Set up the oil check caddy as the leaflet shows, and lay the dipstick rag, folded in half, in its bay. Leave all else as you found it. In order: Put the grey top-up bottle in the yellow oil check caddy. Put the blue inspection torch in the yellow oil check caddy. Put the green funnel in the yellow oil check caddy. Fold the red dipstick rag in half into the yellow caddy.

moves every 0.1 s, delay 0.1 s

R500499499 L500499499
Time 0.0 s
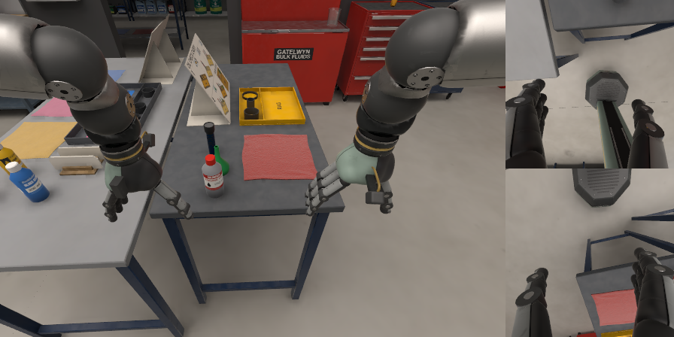C543 R547600324500600501401500511126t500425645i523574647m500574647r477574647e604508278 L447605322500600500599500490126t500576645i523426647m500426647r477426647e388510284

R500497499 L500497499
R500491499e499492501 L500490499e501491502
R500482498e500483501 L501482499e501482502
R501475498e500478501 L501476498e502477501
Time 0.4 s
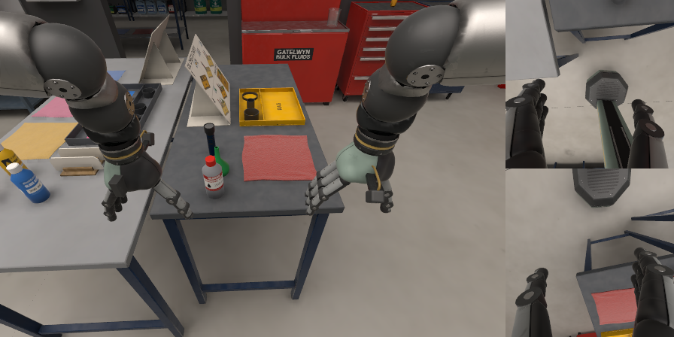C543 R547599324500600500401500511126t500425645i523574647m500574647r477574647e604509278 L447605322500600499599500490126t500576645i523426647m500426647r477426647e388511284

R501473498e499477499 L500473498e502477499
R500476499e499479500 L500475499e501479500
R500479499e499480502 L500478499e501480502
R501480500e499480502 L500480499e502479502
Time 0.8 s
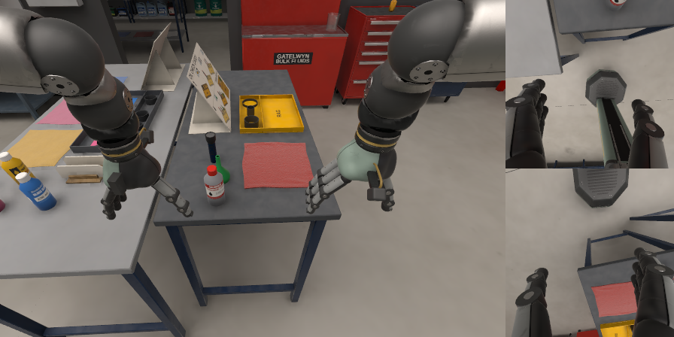C543 R547598324500600501401500511126t500425645i523574647m500574647r477574647e604508277 L447603322500600500599500490126t500576645i523426647m500426647r477426647e388509284

R501481499e499481502 L501482499e502480503
R500487498e500484503 L501487499e501484505
R500494498
hold
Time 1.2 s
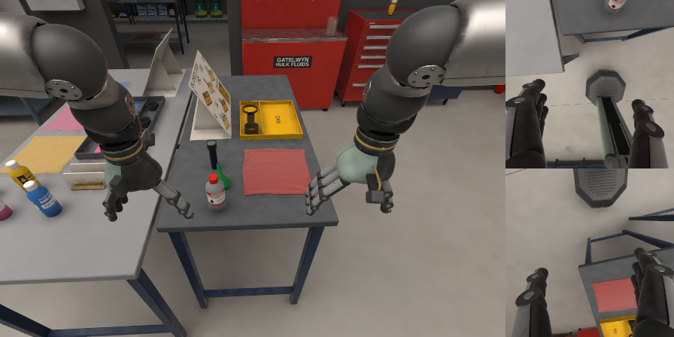C543 R547600323500600501401500511126t500425645i523574647m500574647r477574647e604509278 L447605322500600500599500490126t500576645i523426647m500426647r477426647e388510284

L500499499
hold
hold
hold
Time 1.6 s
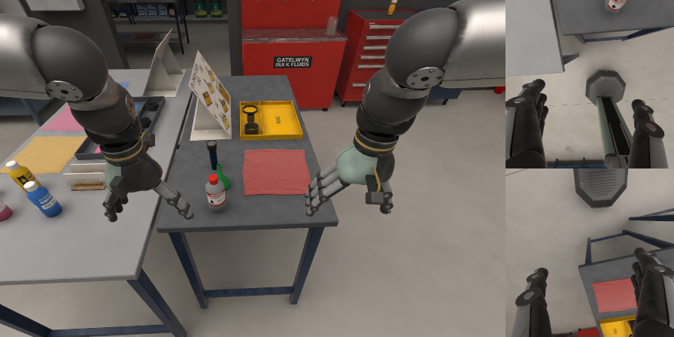C543 R547600323500600500401500511126t500425645i523574647m500574647r477574647e604508278 L447605322500600499599500490126t500576645i523426647m500426647r477426647e388510284

B502497501
B504491504
B507486507
B509481508
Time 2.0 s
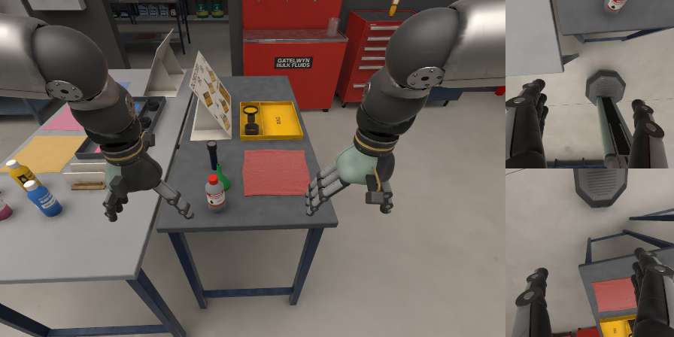C543 R548600324500600501401500511126t500425645i523574647m500574647r477574647e605508278 L448605323500600500599500490126t500576645i523426647m500426647r477426647e388510285

B512475510
B514470513
B517466515
B519462517
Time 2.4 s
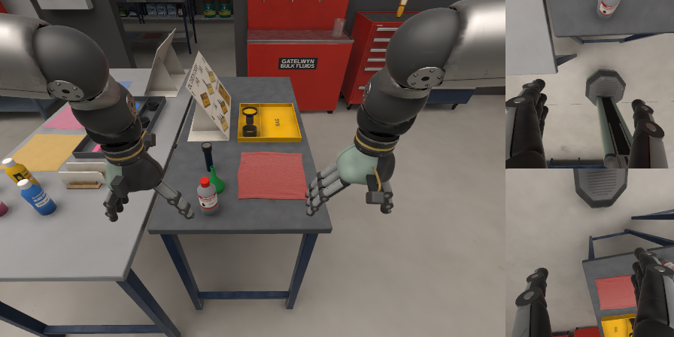C543 R547600324500600501401500511126t500425645i523574647m500574647r477574647e604508278 L447605323500600500599500490126t500576645i523426647m500426647r477426647e388510285

B521457519
B523454521
B525450522
B527446524
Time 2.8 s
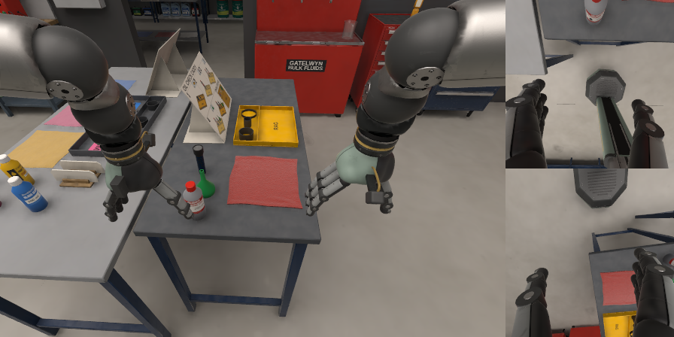C543 R547600324500600501401500511126t500425645i523574647m500574647r477574647e605508278 L447605323500600500599500490126t500576645i523426647m500426647r477426647e388510285

B528443525
B530441526
B531438527
B532437528
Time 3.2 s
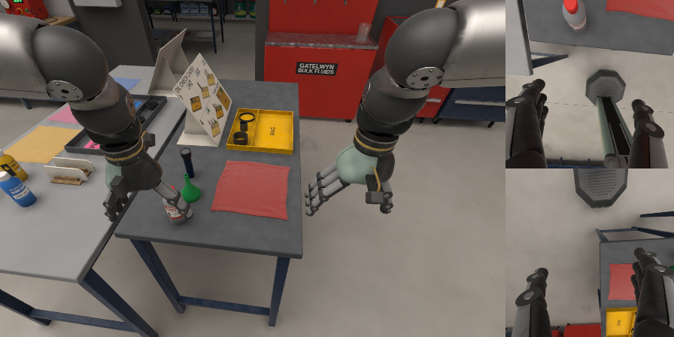C543 R547600324500600501401500511126t500425645i523574647m500574647r477574647e604508278 L447605323500600500599500490126t500576645i523426647m500426647r477426647e388510285

B533436529
B533435529
B533434529
B534434529
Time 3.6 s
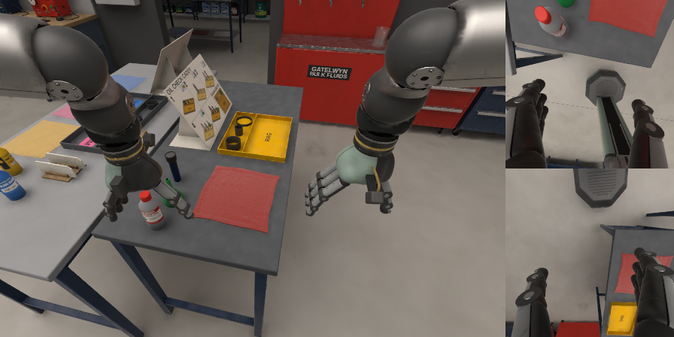C543 R547600324500600500401500511126t500425645i523574647m500574647r477574647e601508276 L447605323500600499599500490126t500576645i523426647m500426647r477426647e385510284

B534434530
B533435529
B532436529
B532437528
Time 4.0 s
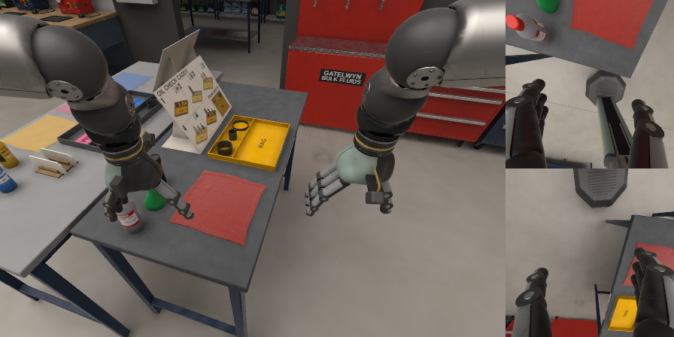C543 R547600323500600500401500511126t500425645i523574647m500574647r477574647e604508278 L447605322500600499599500490126t500576645i523426647m500426647r477426647e388510284

B531439527
B529442526
B528444525
B527447523
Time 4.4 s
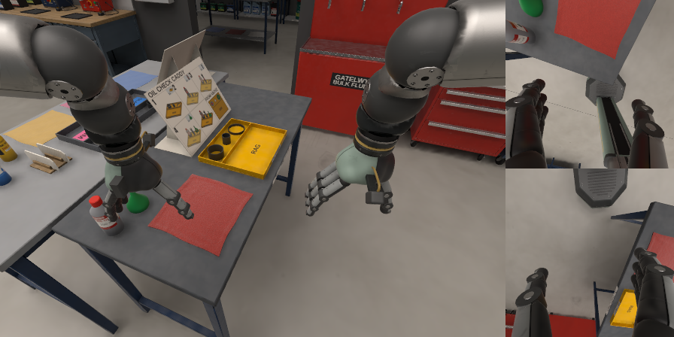C543 R547600323500600500401500511126t500425645i523574647m500574647r477574647e601508276 L447605322500600499599500490126t500576645i523426647m500426647r477426647e385510284

R499499499 B525451522
B522455520
B520459518
B518463516
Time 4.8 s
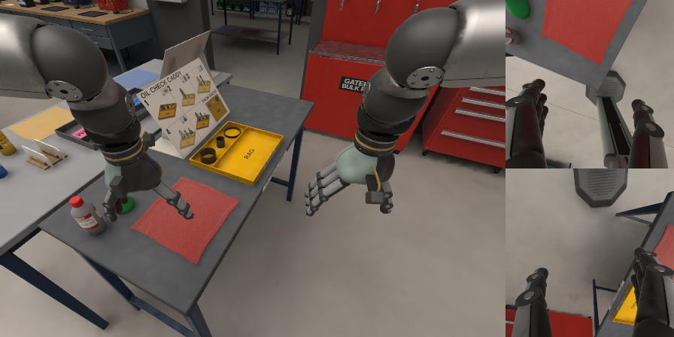C543 R547600323500600500401500511126t500425645i523574647m500574647r477574647e602508276 L447605322500600499599500490126t500576645i523426647m500426647r477426647e385510284

B516467515
B513472512
B511477510
B509482508
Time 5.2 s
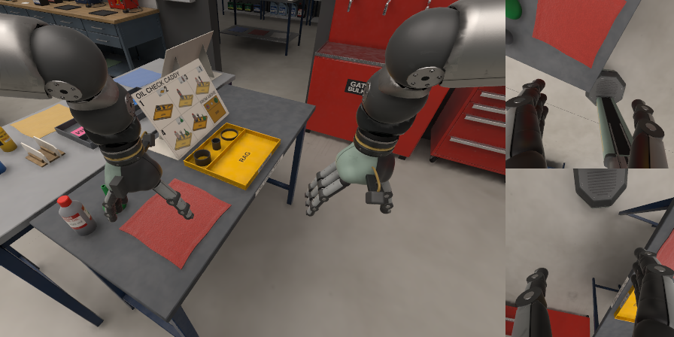C543 R547600323500600500401500511126t500425645i523574647m500574647r477574647e602508277 L447605322500600499599500490126t500576645i523426647m500426647r477426647e386510284

B506488506
B503493503
B502497502
B504497503
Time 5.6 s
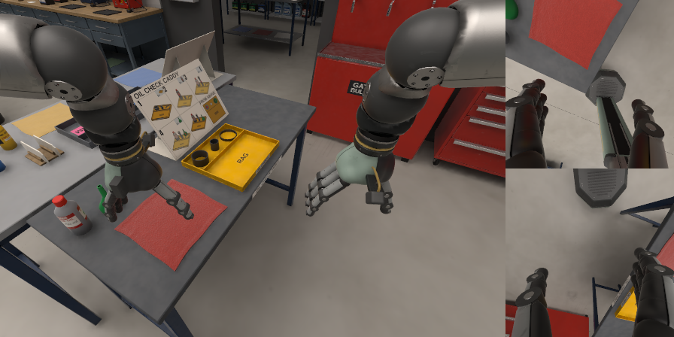C543 R547600323500600500401500511126t500425645i523574647m500574647r477574647e603508277 L447605322500600499599500490126t500576645i523426647m500426647r477426647e387510284

B508494508
B513489513
B518485518
B523480523
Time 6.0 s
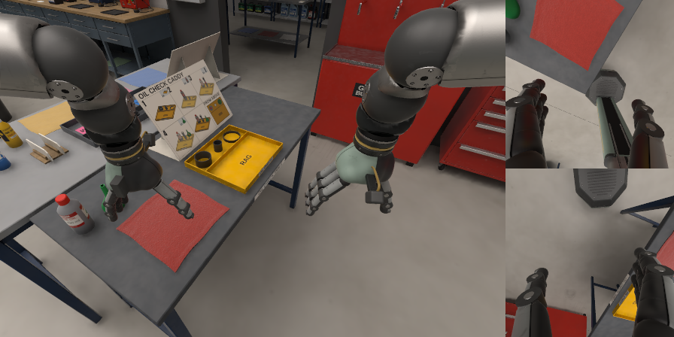C543 R548600324500600501401500511126t500425645i523574647m500574647r477574647e604508277 L448605323500600500599500490126t500576645i523426647m500426647r477426647e388510285

B528477528
B532474532
L500499498 B537471536
B540468539
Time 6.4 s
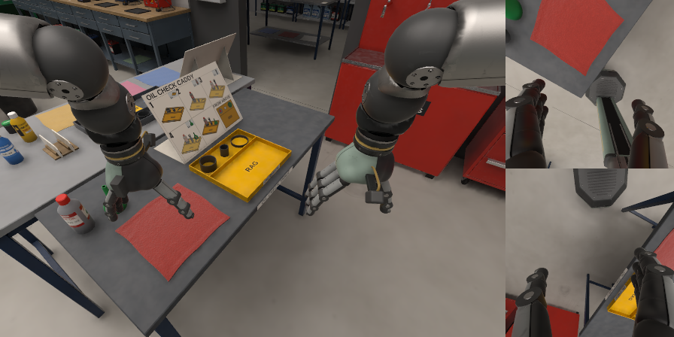C543 R547600324500600501401500511126t500425645i523574647m500574647r477574647e603508275 L447605323500600500599500490126t500576645i523426647m500426647r477426647e387510285

B544465543
B547463547
B550461549
B552459551
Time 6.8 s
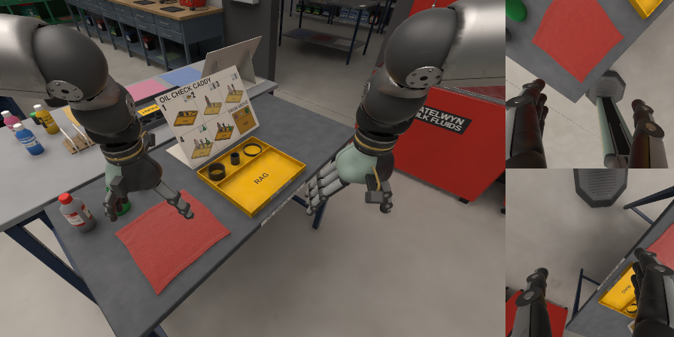C543 R547600324500600501401500511126t500425645i523574647m500574647r477574647e603508274 L447605323500600500599500490126t500576645i523426647m500426647r477426647e387510285

B555457554
B556457555
B558456556
B558455557
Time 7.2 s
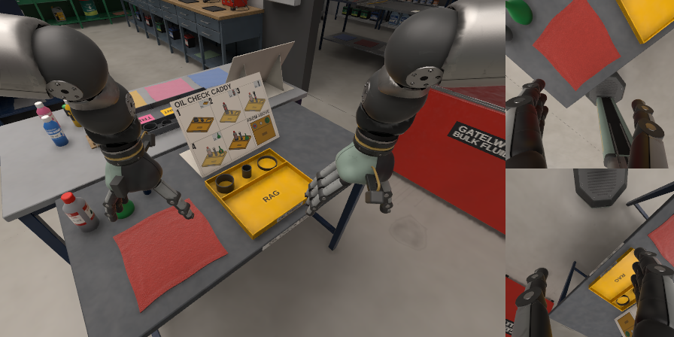C543 R547600324500600501401500511126t500425645i523574647m500574647r477574647e602508274 L447605323500600500599500490126t500576645i523426647m500426647r477426647e386510284

B558455557
B558455557
B558455556
B557456556
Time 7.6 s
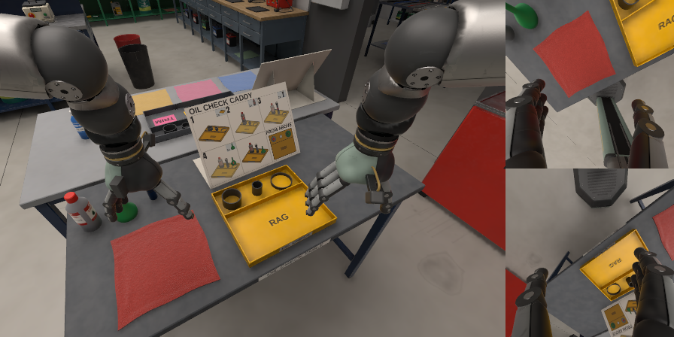C543 R547600324500600500401500511126t500425645i523574647m500574647r477574647e602508273 L447605322500600500599500490126t500576645i523426647m500426647r477426647e386510284

B555458554
B552459551
B550460550
B547463547
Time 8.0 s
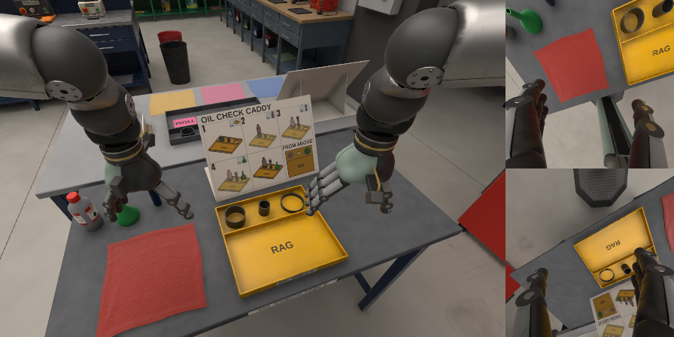C543 R547600323500600500401500511126t500425645i523574647m500574647r477574647e604508278 L447605322500600499599500490126t500576645i523426647m500426647r477426647e387510284

B544465543
B541467540
B537471537
B532474532
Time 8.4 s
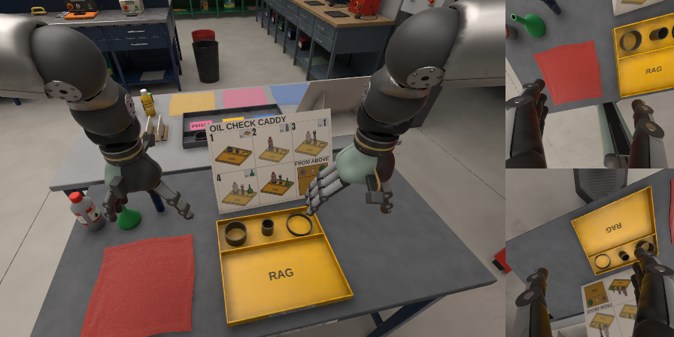C543 R547600323500600500401500511126t500425645i523574647m500574647r477574647e603508274 L447605322500600499599500490126t500576645i523426647m500426647r477426647e386510284

B528477528
B523481523
B519485519
B514488514
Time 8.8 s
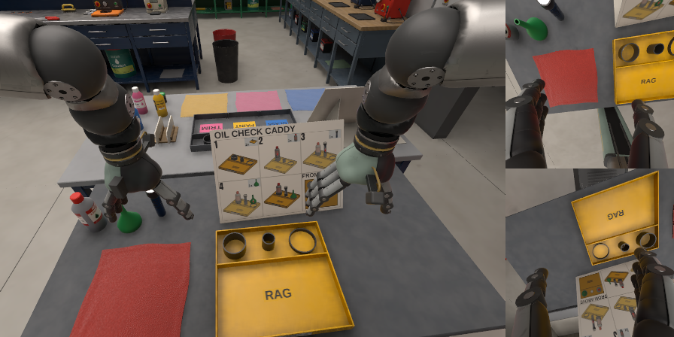C543 R547600323500600500401500511126t500425645i523574647m500574647r477574647e603508276 L447605322500600499599500490126t500576645i523426647m500426647r477426647e387509283

B509492509
hold
hold
hold
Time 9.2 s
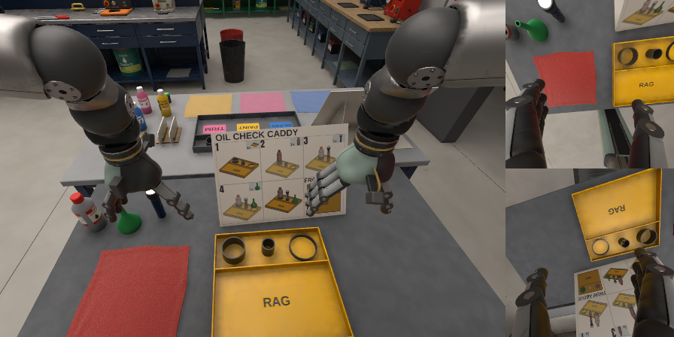C544 R547600323500600500401500511126t500425645i523574647m500574647r477574647e604508277 L447605322500600499599500490126t500576645i523426647m500426647r477426647e387509283

hold
hold
hold
hold
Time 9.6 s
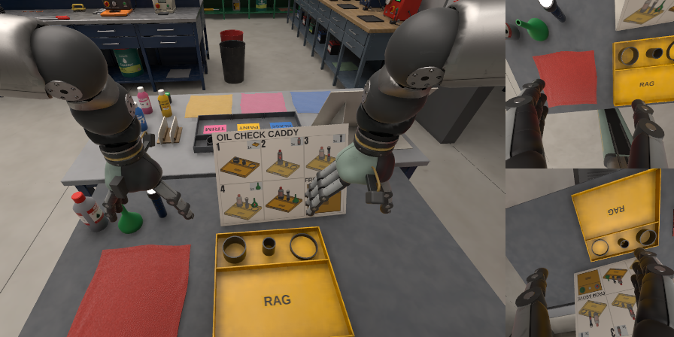C543 R547600324500600501401500511126t500425645i523574647m500574647r477574647e604508278 L447605322500600500599500490126t500576645i523426647m500426647r477426647e388510284

hold
hold
hold
R503499498500497500500 L494504501504497497500t500499500i500501500m500501500r500501500
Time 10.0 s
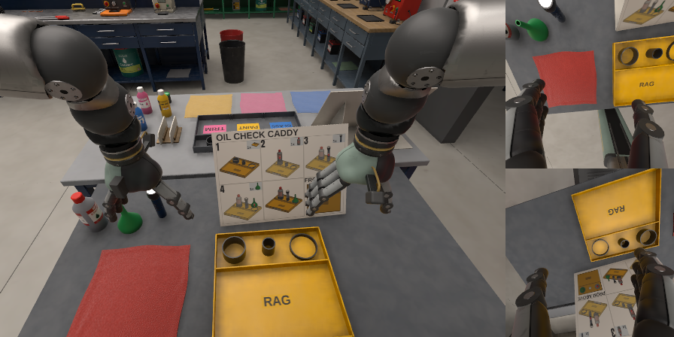C543 R547600323500600500401500511126t500425645i523574647m500574647r477574647e604508278 L447605322500600500599500490126t500576645i523426647m500426647r477426647e388510284

R506500499500494500500 L487509504508494493500t500495500i500505500m500505500r500505500
R507500498500491500500 L480514505511491490500t500492500i500508500m500508500r500508500
R509499497500489500500 L475517506514489488500t500490500i500510500m500510500r500510500
R511499497500487500500 L472519507517488486500t500490500i500510500m500510500r500510500
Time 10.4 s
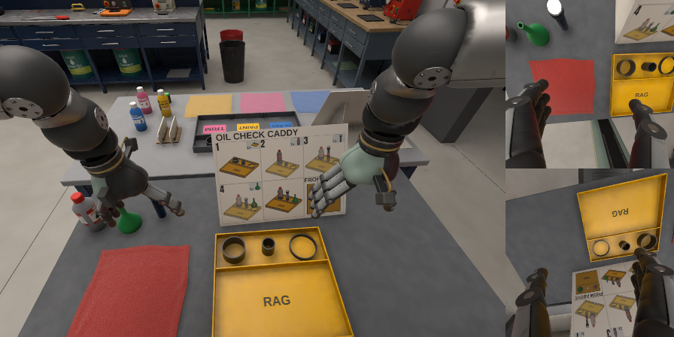C543 R550600323500600500400500501126t500425645i523574647m500574647r477574647e605508277 L441610325510599512599490499120t500570645i523432647m500432647r477432647e377517278

R513499497500486500500 L472519507517487486500t500491500i500511500m500511500r500511500
R512499497500487500500 L476518506515488488500t500493500i500511500m500511500r500511500
R511500498500489500500 L480516506514490489500t500494500i500511500m500511500r500511500
R512500499500489500500 L482515506513491489500t500494500i500510500m500510500r500510500e492585451
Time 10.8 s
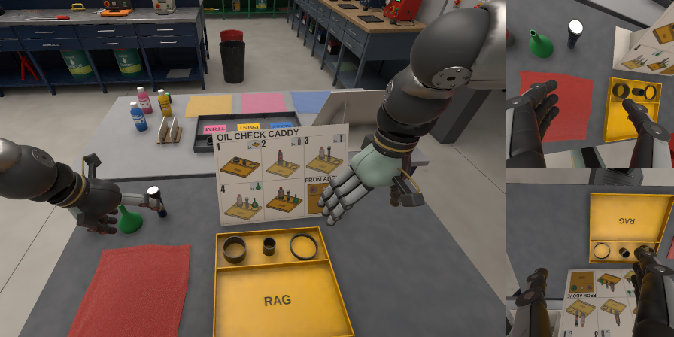C543 R555600323500600500402500481126t500425645i523574647m500574647r477574647e609509274 L431618329525589538594468511097t500560646i523445647m500445647r477445647e358549258

R512500498500488500500 L480517505513490489500t500493500i500504500m500504500r500504500e504583445
R512499497500488500500 L478517505514489489500t500492499i500504500m500504500r500504500
R513499497500487500500e504497494 L477518507515488488500t500491499
R514499497500487500500 L478517508516487487500t500495500i500505500m500505500r500505500
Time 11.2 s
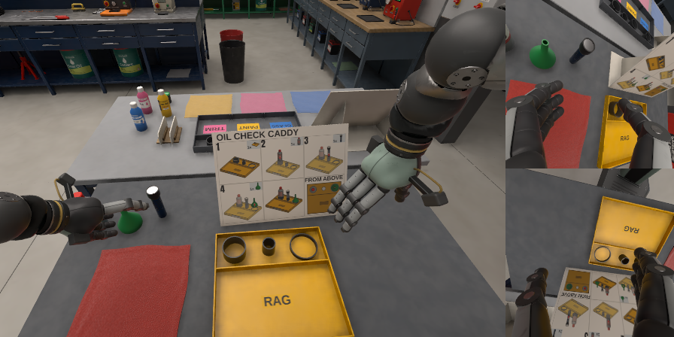C543 R560600322499600500407500464126t500425645i523574647m500574647r477574647e612509272 L422625332533574559585450516083t500553645i523452647m500452647r477452647e359586234

R514500498500486500500 L481515510516487486500t500502500i500501500m500501500r500501500
R514501498500486500500 L485511514514487487500t500500499
R514500498501486500500 L491504522504488492500t500497500i500501500m500501500r500501500
R513500498500486500500 L498497529493490496500t500485500i500507500m500507500r500507500
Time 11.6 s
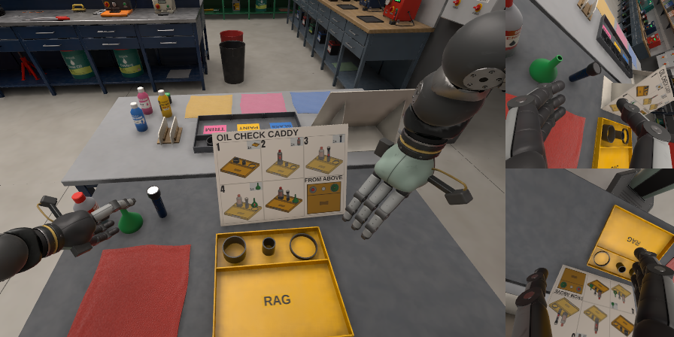C543 R565600322499600500416500445126t500425645i523574647m500574647r477574647e614509269 L414632339532554578570431520079t500551645i523454647m500454647r477454647e376611213

R510499499500488500500 L504491530488493499500t500498500i500499500m500499500r500499500
R508499499500491500500 L507488527487494500500i500498500m500498500r500498500
R508499498500493500500 L510486524487495500500t500504500e472451565
R507499497500493500500 L510486521488496501500e478447559
